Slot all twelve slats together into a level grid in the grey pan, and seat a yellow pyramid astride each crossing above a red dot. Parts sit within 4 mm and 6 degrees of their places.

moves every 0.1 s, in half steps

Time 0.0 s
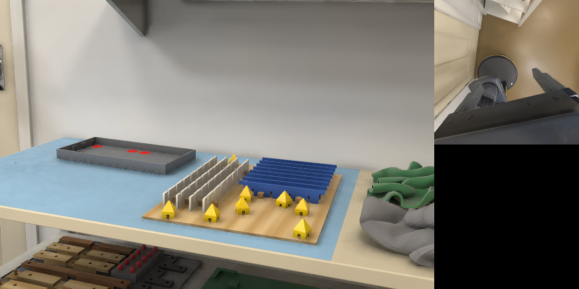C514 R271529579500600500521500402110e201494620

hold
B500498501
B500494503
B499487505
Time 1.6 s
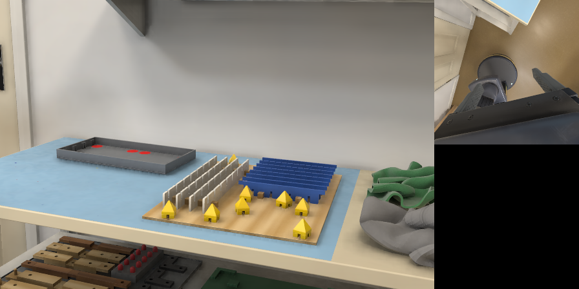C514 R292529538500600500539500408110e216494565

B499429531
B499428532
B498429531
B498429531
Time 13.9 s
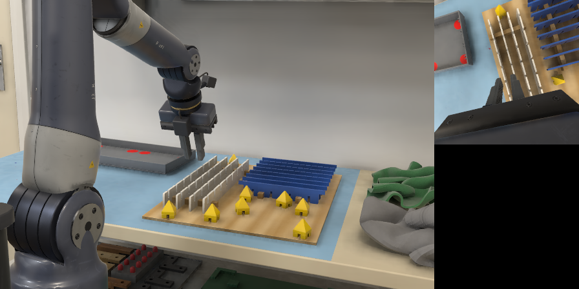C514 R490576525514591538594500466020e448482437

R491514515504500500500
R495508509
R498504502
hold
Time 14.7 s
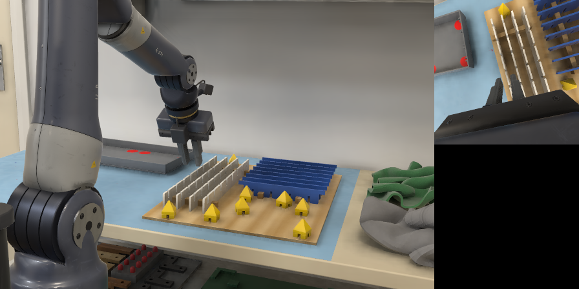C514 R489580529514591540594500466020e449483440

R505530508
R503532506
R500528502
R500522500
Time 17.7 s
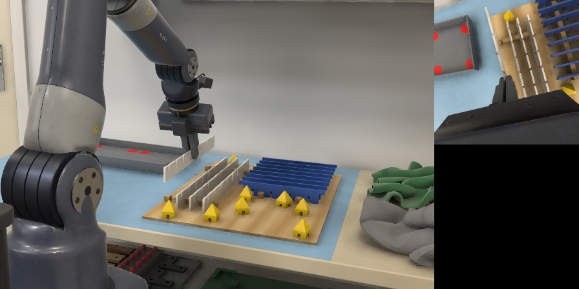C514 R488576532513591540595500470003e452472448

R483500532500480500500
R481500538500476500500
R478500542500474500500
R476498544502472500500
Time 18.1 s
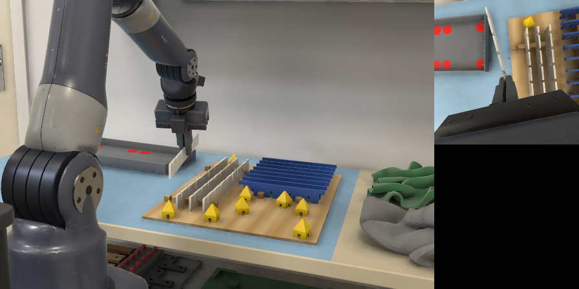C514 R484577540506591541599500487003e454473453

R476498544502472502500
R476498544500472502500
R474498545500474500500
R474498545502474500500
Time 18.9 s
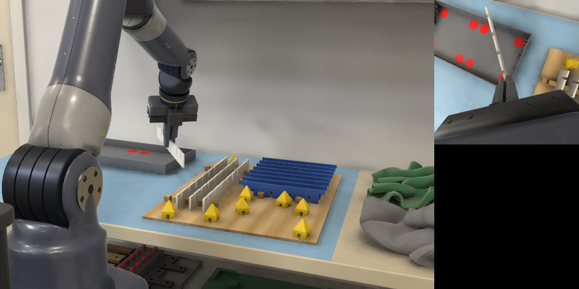C514 R473577559489591540596500527003e456480468

R476498542500472502500
R476498544502474502500
R478500542502474500500
R478500540500474500500
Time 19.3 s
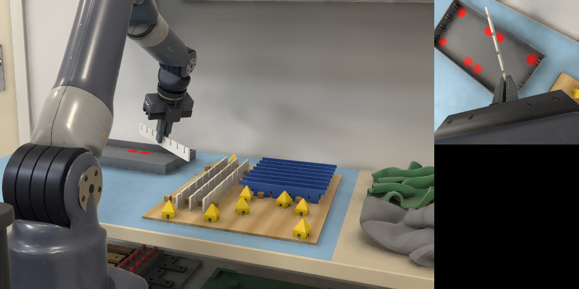C514 R467577570479591537587500548003e457485476

R479498536500476500500
R481498530502478500500
R486498521502484500500
R490498517500488500500
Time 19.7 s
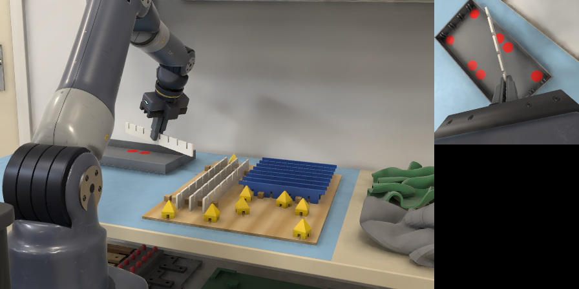C514 R463577577474591533578500562003e458490483

R493498511
R496498504
hold
R500498498500498500500
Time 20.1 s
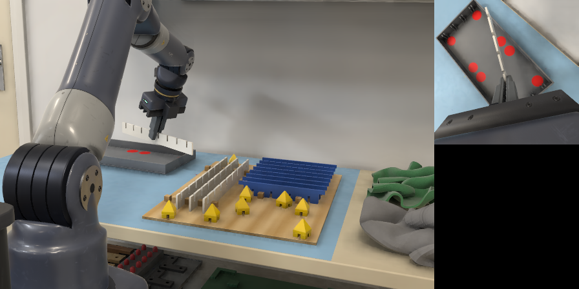C514 R462577579473591532577500564003e458491484

hold
R502498498
hold
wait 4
R496498502502498500500
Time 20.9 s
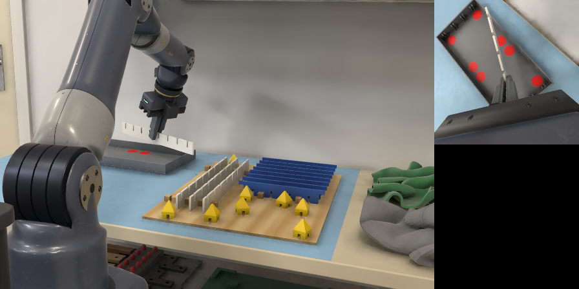C514 R462577579473591532576500565003e458491485

R493498507502494500500
R489498515500488500500
R486500521500484500500
R480502528500480500500
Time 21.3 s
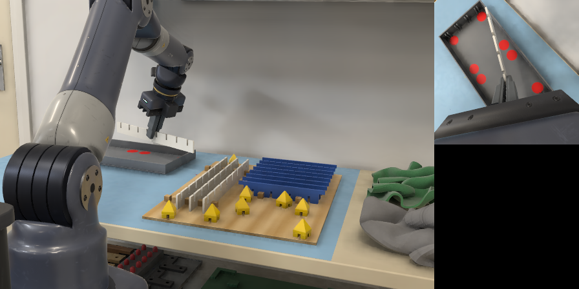C514 R460577583470591530571500571003e458494488

R477500534500476502500
R473502539502474502500
R474504541502474500500
R473502537502474500500
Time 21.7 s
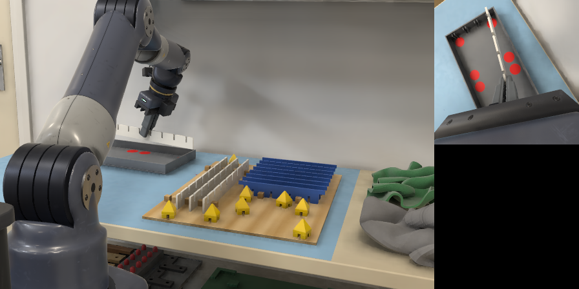C514 R454578591465591524555500583003e457504497

R479502530502476500500
R484500524500482500500
R488502517500486500500
R491508515
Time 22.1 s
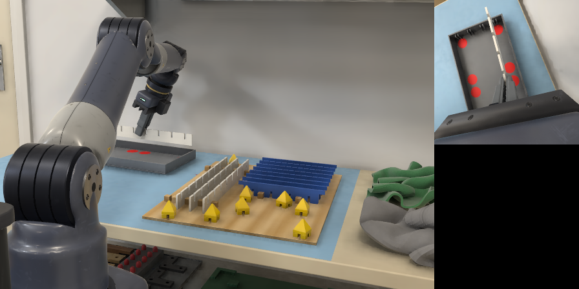C514 R450579597462591518542499591003e457514504

R493512515
R493512513
R495510509
R498506504
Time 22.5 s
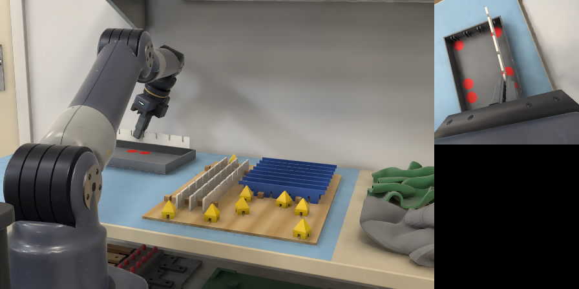C514 R448582600462591518542499591003e456519507

hold
hold
R502496498500498500500
hold
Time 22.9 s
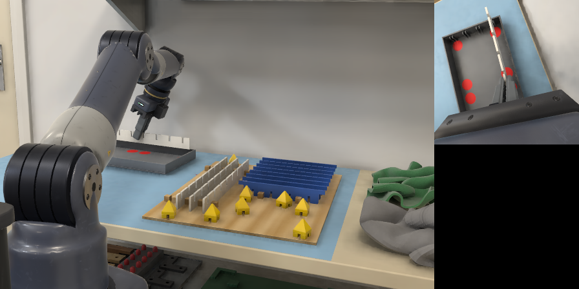C514 R448582601462591518541499591003e456520507

hold
R502498496
hold
R502498498
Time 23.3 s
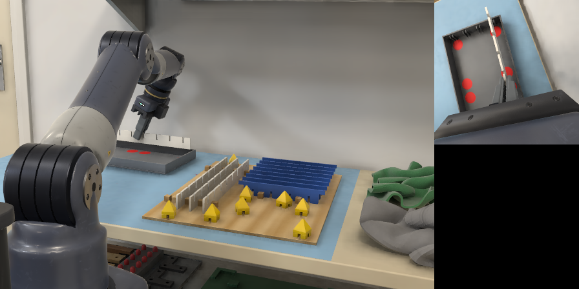C514 R448582600462591518541499591003e456520507

R502500498
R502502498
R500502498
R500504498
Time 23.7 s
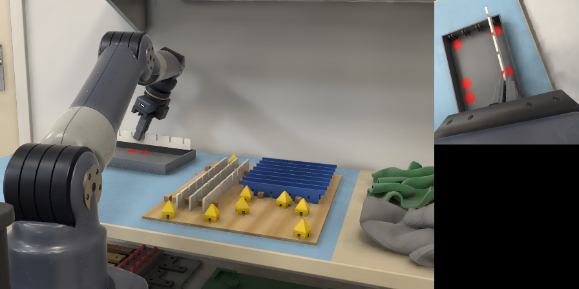C514 R448583601462591518541499591003e456520507

R500504498
R500504498
R500502496
R502502496
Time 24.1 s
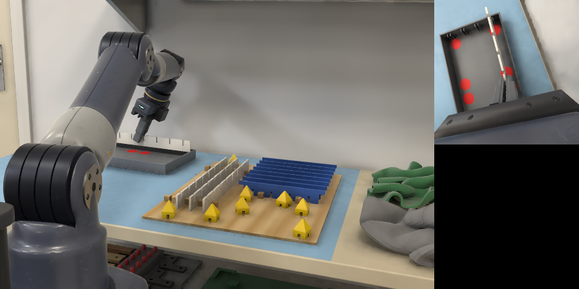C514 R448584600462591518541500591003e456520507

R502502498
R502504498
hold
R502504498
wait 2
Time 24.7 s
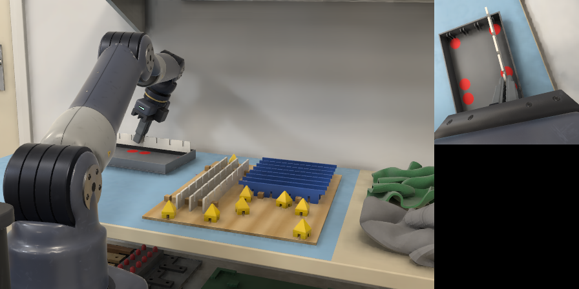C514 R448585600462591518541499591003e456520507

R502502500
R502500500
R502498500
hold
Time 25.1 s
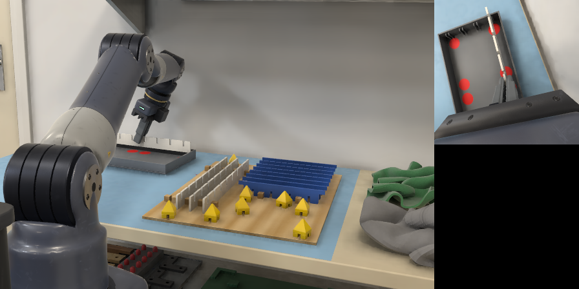C514 R449585601462591518541500591003e456521507

hold
hold
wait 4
R500502498
R500504498
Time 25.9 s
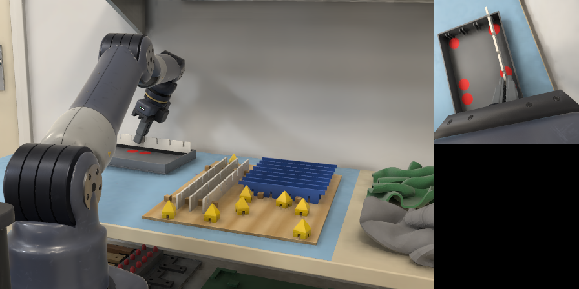C514 R449585601462591518541499591003e457521507

R500504498
R500502496
hold
hold
R502498498
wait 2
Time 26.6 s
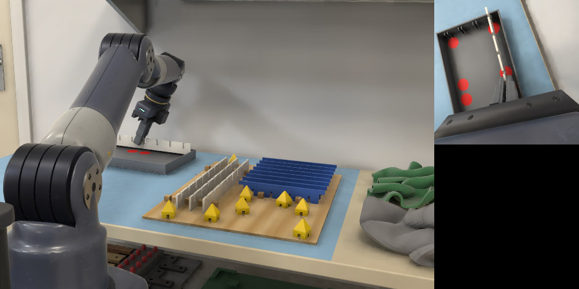C514 R449586601462591518541499591003e457521507

R500500498
R500502498
R500504498
R500506498
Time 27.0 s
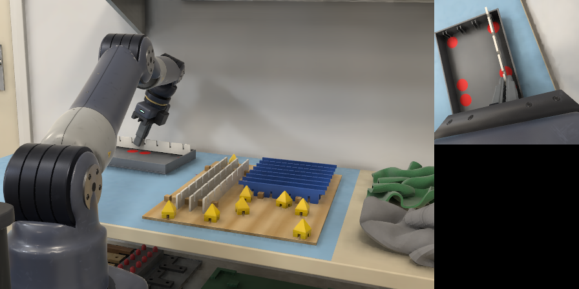C514 R448587601462591518541499591003e457521508

R500506498
R500506498
R502504498
R502502498
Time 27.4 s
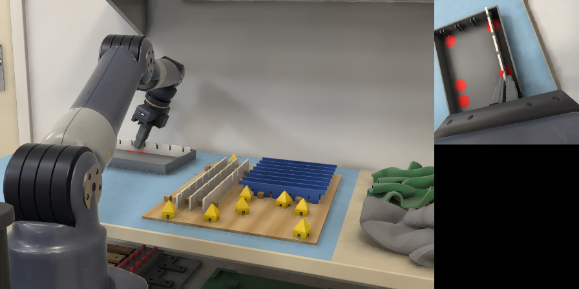C514 R448589601462591518541500591003e457521508

R502500500
hold
R500498498
hold
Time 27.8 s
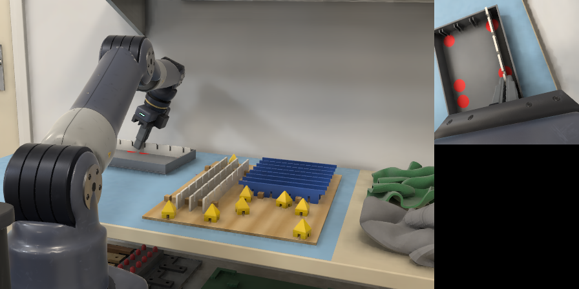C514 R448589601462591518541500591003e457522508

hold
hold
R502498498500500500515
R502498498500500500511
hold
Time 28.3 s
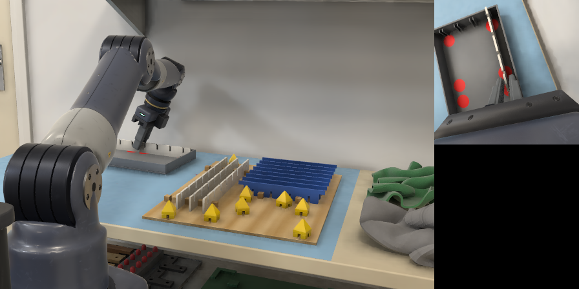C514 R449589601462591518541500591014e457522508

hold
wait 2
R500490498
R502478498
R502468498
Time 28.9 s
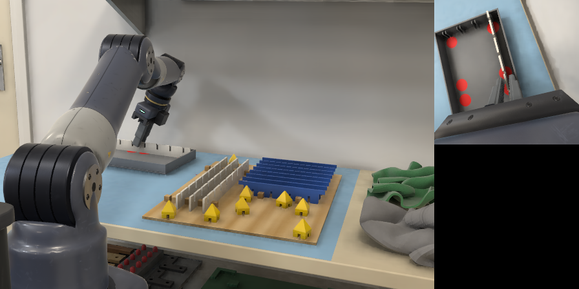C514 R449586601462591518541499591014e457521508

R502464496500500500505
R505464491500502500500
R509468487500506500497
R514478477500512500500
